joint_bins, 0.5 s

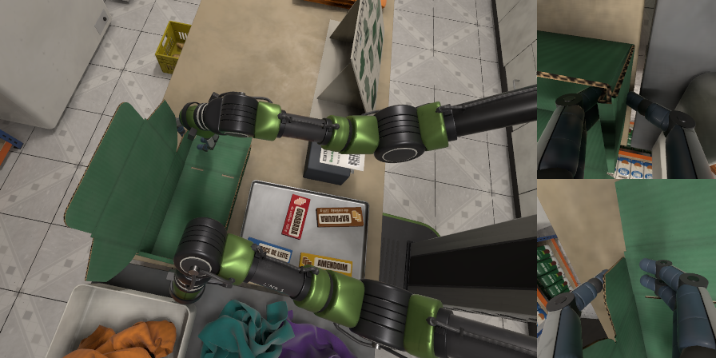R joints -12 44 58 -21 -47 -156, 835 -107 45, 32 -3 -95, -94 10 -32, 33, tips 0 -26 146, 12 24 146, -12 24 146. L joints -5 40 69 -33 -98 -87, 738 210 28, 24 -14 -96, 0 99 -14, 2, tips 0 6 139, 12 -13 144, -12 -14 145. Torso joints 497. Base. Camera 591 201 727, 3 -34 -94, -97 -24 5

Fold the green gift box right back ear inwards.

128 129 126 128 129 128 67 128 128 128 128 128 128 128 128 128 128 128 128 128 128 128 1 128 128 128 128 128 128 128 128 128 128 128 128 128
